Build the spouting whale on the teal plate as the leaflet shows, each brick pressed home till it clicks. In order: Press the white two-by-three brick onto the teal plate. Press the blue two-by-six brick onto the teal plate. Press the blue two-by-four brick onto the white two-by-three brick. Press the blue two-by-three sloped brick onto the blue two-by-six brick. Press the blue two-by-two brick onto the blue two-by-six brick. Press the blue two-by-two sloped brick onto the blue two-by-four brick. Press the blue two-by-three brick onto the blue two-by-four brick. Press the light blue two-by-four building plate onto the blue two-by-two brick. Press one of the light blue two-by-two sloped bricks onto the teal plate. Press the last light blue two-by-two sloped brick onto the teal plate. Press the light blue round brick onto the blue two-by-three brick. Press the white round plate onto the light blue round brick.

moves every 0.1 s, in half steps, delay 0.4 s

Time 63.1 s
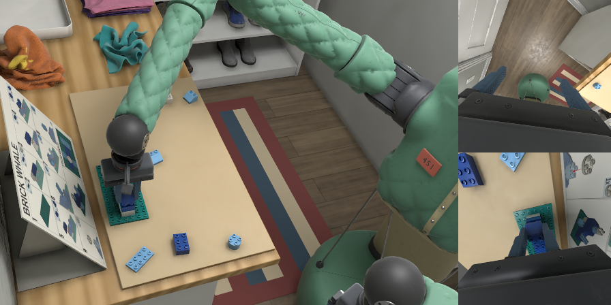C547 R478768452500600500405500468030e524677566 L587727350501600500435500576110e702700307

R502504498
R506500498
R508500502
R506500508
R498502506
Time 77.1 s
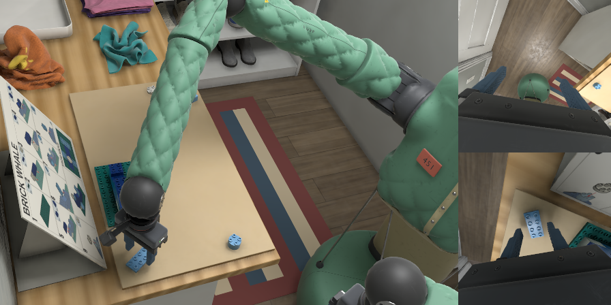C547 R489778419500600501418500557050e524666529 L587727350501600500435500576110e703700307

R504496502500500500460
R502496502500500500460
R502496500500500500460
R502496500500500500469
R502492500
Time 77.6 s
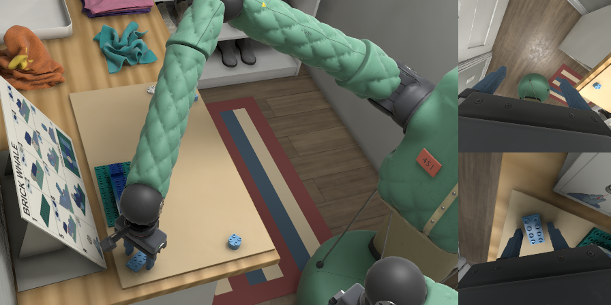C547 R489782419500600501417500556049e523668528 L588727350500600500435500576110e703700307

R502470502
R502450502
R504460502
R504484502
hold
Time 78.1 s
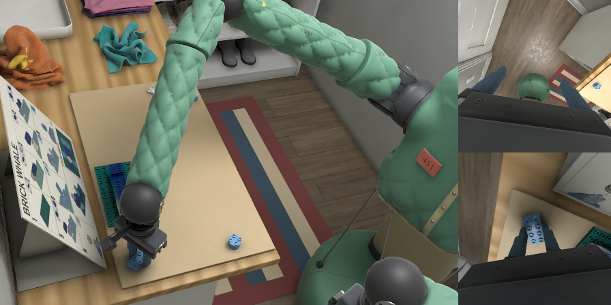C547 R489779419500600501417500556031e523667529 L587727350501600500435500576110e703700307

hold
R500496500
hold
R500482506500502502500
R496458516500504502500
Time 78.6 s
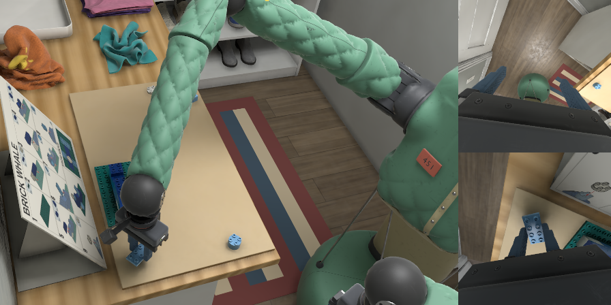C547 R490775419500600501417500556031e524665530 L587727350501600500435500576110e702700307

R486438542500512500500
R475430576500524500500
R465444602500532500500
R459474614500536500500
R453496620500538500500
